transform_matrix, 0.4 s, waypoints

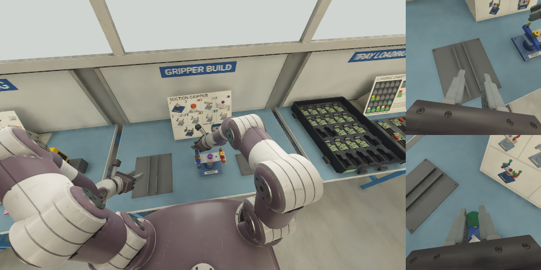R 496 -37 157, 41 48 -78, 76 -65 1, 23. L 341 256 200, 58 -31 -75, -48 -88 -1, 32. Base. Camera 16 -10 885, 60 -9 -80, -15 -99 0
right matrix: 0.498 0.763 0.411 0.496 0.596 -0.646 0.477 -0.037 0.630 0.007 -0.777 0.157; gripper: 0.023
left matrix: 0.654 -0.482 0.583 0.341 -0.365 -0.876 -0.315 0.256 0.662 -0.007 -0.749 0.200; gripper: 0.032
base: 0.000 0.000 0.000

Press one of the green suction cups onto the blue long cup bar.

right matrix: 0.498 0.764 0.410 0.488 0.596 -0.645 0.477 -0.042 0.630 0.007 -0.777 0.154; gripper: 0.000
left matrix: 0.654 -0.482 0.583 0.342 -0.365 -0.876 -0.314 0.256 0.662 -0.007 -0.749 0.200
